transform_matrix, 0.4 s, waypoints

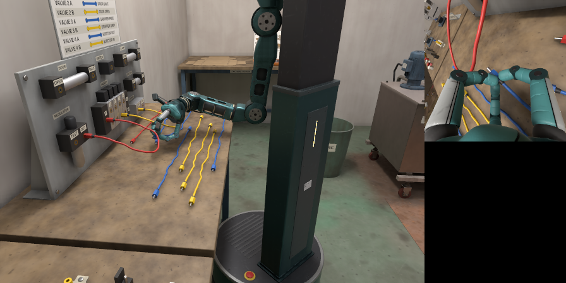R 212 414 866, -18 81 -56, 44 -44 -78, 7, tips 0 -3 132, 14 8 138, -14 8 138. Base. Camera -690 864 1290, 71 -56 -42, -62 -78 -2
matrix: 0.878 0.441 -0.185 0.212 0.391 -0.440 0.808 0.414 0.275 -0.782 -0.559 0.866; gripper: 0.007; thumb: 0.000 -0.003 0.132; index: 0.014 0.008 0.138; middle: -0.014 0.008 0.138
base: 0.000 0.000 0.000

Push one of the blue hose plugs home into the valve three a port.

matrix: 0.904 0.346 0.252 0.250 -0.067 -0.467 0.881 0.408 0.423 -0.814 -0.399 0.891; gripper: 0.000; thumb: 0.000 -0.001 0.132; index: 0.002 0.001 0.129; middle: -0.003 0.001 0.129
